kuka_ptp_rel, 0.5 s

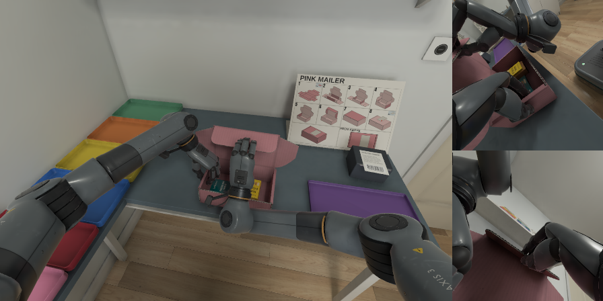R joints 60 18 -99 64 -58 -98 130, 641 37 982, 100 -8 2, -2 1 100, 0, tips 17 39 124, 24 53 125, 6 54 124, -13 53 119. L joints 50 41 -44 75 91 -78 -66, 613 160 835, 1 8 -100, 10 99 8, 4, tips 17 -40 123, 25 -60 125, 6 -60 124, -14 -60 120. Torso joints 639. Base. Head 9 41. Camera 131 13 1402, 74 11 -66, 15 -99 0

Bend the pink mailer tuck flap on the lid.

R: PTP_REL {A1 0.34, A2 6.37, A3 0.56, A4 15.42, A5 1.66, A6 -2.72, A7 -7.56}
R: GRIP(2.2)
R: SET_thumb({thumb_x -5.3, thumb_y -31.6, thumb_z 13.8})
R: SET_index({index_x 2.1, index_y 22.2, index_z 9.4})
R: SET_middle({middle_x 0.0, middle_y 9.9, middle_z 3.8})
R: SET_ring({ring_x -0.1, ring_y 6.4, ring_z 1.8})
L: PTP_REL {A1 -0.10, A2 0.15, A3 0.03, A4 0.33, A5 -0.01, A6 0.03, A7 0.14}
L: GRIP(0.0)
